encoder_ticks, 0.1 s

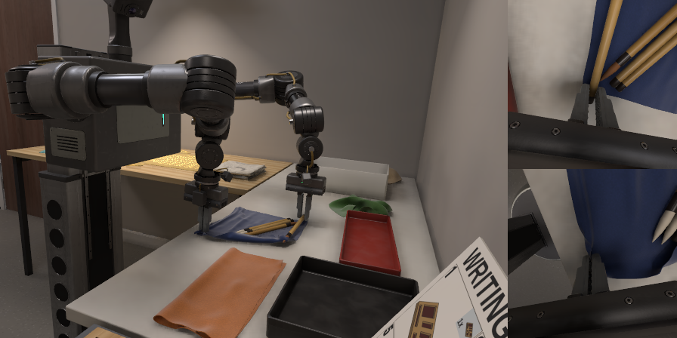R joints 96 -6 -110 119 -67 -3 123, 326 0 795, -5 0 -100, 100 0 -5, 2. L joints 100 23 -118 92 -66 8 69, 554 205 810, 0 0 -100, -100 1 0, 11. Torso joints 655. Base. Camera 769 -762 1161, -36 91 -22, 92 38 5
3137,1982,794,3406,1283,2018,3451,2,3183,2308,705,3098,1303,2140,2828,11,655,0,0,2048

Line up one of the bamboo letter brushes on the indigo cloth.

3137,1982,793,3406,1283,2018,3450,0,3188,2305,689,3102,1323,2140,2840,6,654,0,0,2048
